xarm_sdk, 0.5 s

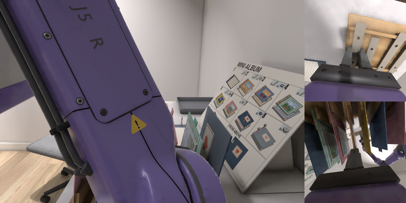R 471 -180 164, 0 94 -34, -98 6 17, 1. L 424 391 27, 0 0 -100, 7 100 0, 23. Base. Camera 463 -491 348, 4 95 -30, 100 -4 0
right.set_servo_cartesian([471.0, -180.3, 164.0, 152.6, 67.8, -119.3])
right.set_gripper_position(9)
left.set_servo_cartesian([423.7, 391.3, 26.7, -179.9, 0.0, 176.1])
left.set_gripper_position(208)
base.move(0.0, 0.0, 0.0)

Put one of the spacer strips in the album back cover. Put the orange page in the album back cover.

right.set_servo_cartesian([476.6, -180.7, 198.4, 152.7, 67.8, -119.2])
right.set_gripper_position(0)
left.set_servo_cartesian([427.7, 390.9, 53.9, -179.9, -0.1, 176.1])
left.set_gripper_position(0)
